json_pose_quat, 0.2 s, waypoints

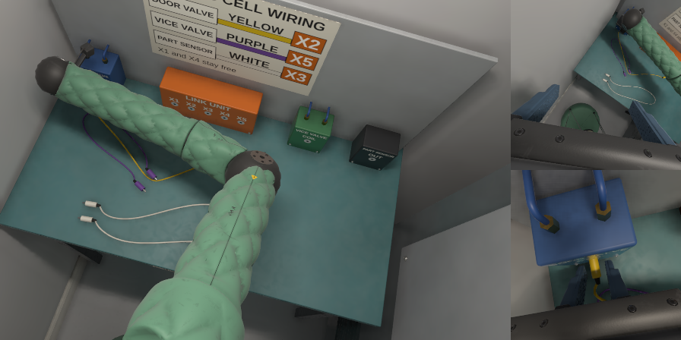R 831 -370 69, 32 -31 -89, -69 -73 0, 30. L 466 -29 528, 36 -24 -90, -36 -93 11, 110. Camera 132 -349 1106, 25 -27 -93, -49 -87 12
{"right": {"position": [0.831, -0.370, 0.069], "rotation": [0.088, 0.904, -0.360, 0.214], "gripper": 0.030}, "left": {"position": [0.466, -0.029, 0.528], "rotation": [0.092, 0.961, -0.168, 0.202], "gripper": 0.110}}

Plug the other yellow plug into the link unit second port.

{"right": {"position": [0.828, -0.366, 0.084], "rotation": [0.088, 0.904, -0.360, 0.215]}, "left": {"rotation": [0.092, 0.961, -0.167, 0.202]}}
